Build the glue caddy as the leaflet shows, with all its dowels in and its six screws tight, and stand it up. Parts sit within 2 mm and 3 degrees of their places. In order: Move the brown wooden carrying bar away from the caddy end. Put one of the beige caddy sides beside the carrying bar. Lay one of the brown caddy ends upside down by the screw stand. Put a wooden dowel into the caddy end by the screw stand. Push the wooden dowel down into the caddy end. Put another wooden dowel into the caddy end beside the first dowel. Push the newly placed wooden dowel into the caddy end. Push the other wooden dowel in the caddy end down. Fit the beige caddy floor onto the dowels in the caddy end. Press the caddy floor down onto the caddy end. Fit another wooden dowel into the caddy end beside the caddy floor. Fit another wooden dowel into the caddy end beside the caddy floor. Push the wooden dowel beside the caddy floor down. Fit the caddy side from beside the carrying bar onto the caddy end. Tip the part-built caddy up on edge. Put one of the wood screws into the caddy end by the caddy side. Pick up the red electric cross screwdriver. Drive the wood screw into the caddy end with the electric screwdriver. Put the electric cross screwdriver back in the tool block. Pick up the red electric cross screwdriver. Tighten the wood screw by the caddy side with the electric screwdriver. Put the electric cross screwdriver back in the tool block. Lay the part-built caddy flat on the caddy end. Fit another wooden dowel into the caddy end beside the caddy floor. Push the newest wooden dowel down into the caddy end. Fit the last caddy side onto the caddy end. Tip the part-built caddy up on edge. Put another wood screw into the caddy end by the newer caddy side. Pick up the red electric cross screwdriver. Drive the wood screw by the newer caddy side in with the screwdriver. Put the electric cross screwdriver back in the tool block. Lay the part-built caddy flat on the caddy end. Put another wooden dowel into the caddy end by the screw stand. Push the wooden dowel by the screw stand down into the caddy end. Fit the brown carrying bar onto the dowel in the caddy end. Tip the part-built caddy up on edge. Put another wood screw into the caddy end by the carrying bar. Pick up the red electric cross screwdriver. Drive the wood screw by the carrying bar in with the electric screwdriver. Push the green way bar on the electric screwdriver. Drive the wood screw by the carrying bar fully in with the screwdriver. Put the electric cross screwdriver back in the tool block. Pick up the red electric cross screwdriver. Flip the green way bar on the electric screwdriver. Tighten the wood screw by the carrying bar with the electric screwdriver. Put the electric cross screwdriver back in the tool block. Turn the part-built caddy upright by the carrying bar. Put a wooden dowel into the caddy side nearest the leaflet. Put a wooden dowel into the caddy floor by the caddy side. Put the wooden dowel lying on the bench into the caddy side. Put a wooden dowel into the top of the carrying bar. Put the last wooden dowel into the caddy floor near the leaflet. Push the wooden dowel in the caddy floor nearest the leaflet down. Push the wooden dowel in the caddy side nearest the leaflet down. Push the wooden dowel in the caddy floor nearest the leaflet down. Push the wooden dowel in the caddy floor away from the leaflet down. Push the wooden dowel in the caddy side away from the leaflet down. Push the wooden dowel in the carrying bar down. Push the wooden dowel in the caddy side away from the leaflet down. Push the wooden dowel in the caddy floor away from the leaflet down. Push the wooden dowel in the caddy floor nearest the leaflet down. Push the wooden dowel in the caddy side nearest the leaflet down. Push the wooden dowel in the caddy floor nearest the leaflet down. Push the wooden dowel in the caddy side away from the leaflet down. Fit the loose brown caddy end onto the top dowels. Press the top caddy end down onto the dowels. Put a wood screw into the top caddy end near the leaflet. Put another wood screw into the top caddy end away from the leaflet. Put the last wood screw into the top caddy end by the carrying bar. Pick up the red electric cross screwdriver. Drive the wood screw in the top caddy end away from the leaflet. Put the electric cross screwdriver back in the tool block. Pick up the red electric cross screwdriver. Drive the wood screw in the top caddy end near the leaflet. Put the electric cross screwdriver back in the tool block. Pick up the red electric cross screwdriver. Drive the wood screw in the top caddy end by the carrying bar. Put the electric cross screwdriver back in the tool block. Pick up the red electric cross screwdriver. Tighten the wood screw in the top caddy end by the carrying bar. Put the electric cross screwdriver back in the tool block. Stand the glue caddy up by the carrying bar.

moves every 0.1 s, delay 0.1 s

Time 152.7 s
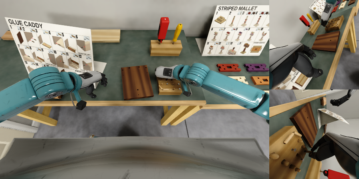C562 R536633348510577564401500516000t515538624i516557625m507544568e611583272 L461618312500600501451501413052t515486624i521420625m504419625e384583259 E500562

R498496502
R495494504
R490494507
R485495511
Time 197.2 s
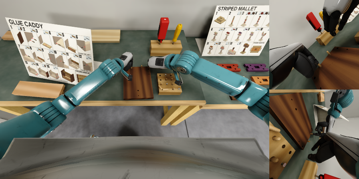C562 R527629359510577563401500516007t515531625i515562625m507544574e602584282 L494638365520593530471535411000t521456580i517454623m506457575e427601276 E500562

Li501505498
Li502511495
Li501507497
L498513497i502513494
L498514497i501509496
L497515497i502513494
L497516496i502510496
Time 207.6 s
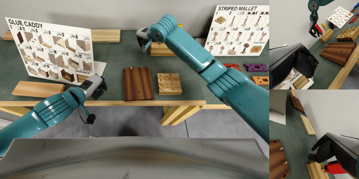C562 R510614375505598518446488583007t515531625i515562625m507544574e573582297 L467617313519594528471533410000t521456580i518452624m506457575e389593240 E500562

hold
hold
R501496502499503501500
R502491504497506502500
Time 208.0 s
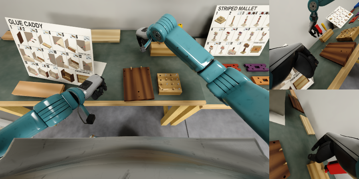C562 R510614375505598518447488584007t515531625i515562625m507544574e573583297 L467617313519594528471533410000t521456580i518452624m506457575e389593240 E500562

R503486505496510504500
R503483506495512506500
R504481507494513506500
R504482507494514505500
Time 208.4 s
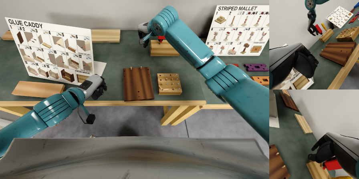C562 R511608377501599512459490591007t515531625i515562625m507544574e570580299 L467617313519594528471533410000t521456580i518452624m506457575e389593240 E500562

R504481508494514505500
R505482508495513506500
R505484507496511505500
R504487506496509504500
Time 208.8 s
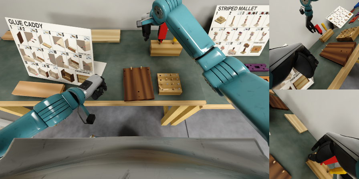C562 R513600379494600503479496598007t515531625i515562625m507544574e567576302 L467617313519594528471533410000t521456580i518452624m506457575e389593240 E500562

R503490504497507502500
R502495502498504501500
R501497501
R500499500
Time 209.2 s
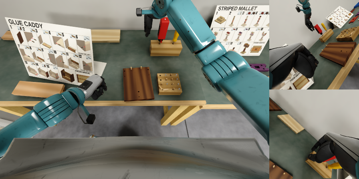C562 R514596381490599499489500599007t515531625i515562625m507544574e565573304 L467617313519594528471533410000t521456580i518452624m506457575e389593240 E500562

hold
hold
B500500501
B505502508
B515507521
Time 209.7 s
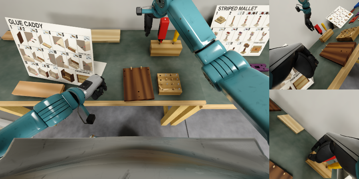C562 R513596381490599499489500599007t515531625i515562625m507544574e564573306 L467616313519594528471533410000t521456580i518452624m506457575e388593240 E500562

B525512535
B534517548
L499501501 B541521559
B545523566
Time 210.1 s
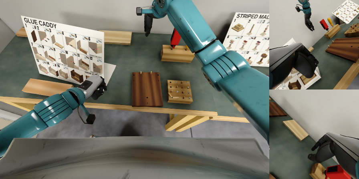C561 R503590381490599499486500599007t515531625i515562625m507544574e553567310 L459611311518594529474533409000t521456580i518452624m506457575e381588235 E500562

B547524569
B548525569
B546524566
B541521560
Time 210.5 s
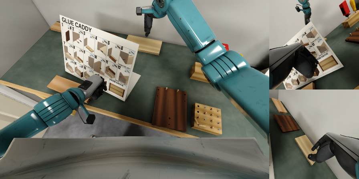C562 R504590385490599499486500599007t515531625i515562625m507544574e554567314 L460611315518594529474533409000t521456580i518452624m506457575e382588240 E500562

B534517550
B526513538
B517508525
B507503511
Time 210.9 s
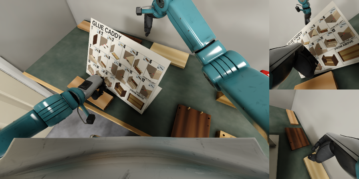C563 R515592379490600499490500599007t515531625i515562625m507544574e565569301 L468613310520594528470533410000t521456580i518452624m506457575e389589238 E500562

hold
hold
Rt500498500i500503500m500500501 B501500501
Rt500485502i499519501m499501507
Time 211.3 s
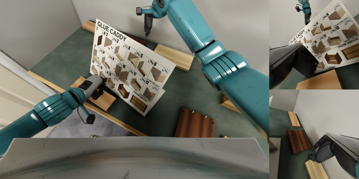C563 R513594375490599499490500599007t515531625i515563625m507544574e563571298 L466614307519594528470533410000t521456580i518452624m506457575e387591235 E500562

Rt498462499i499543495m497523533
Rt499447490i504556485m496561539
Rt499452484i505545483m497575525
Rt499468483i506526486m500564501
